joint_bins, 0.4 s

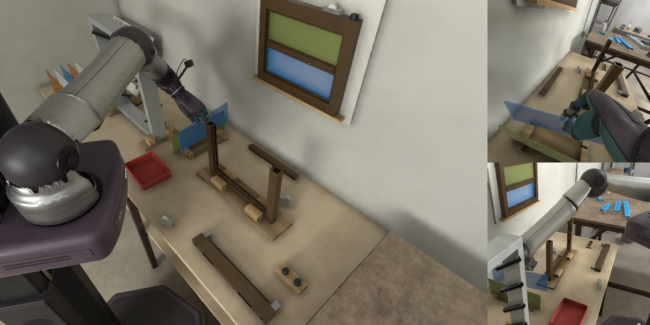R joints -66 83 22 45 116 -80 -14, 368 556 147, 32 19 -93, 51 -86 0, 0, tips 14 39 125, 24 51 126, 6 54 125, -10 41 56, -22 42 51. Torso joints 820. Camera 316 -446 845, 15 72 -68, 98 -20 0

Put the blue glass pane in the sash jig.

147 68 137 196 122 145 112 0 128 128 128 128 128 128 128 128 128 127 129 128 128 128 128 128
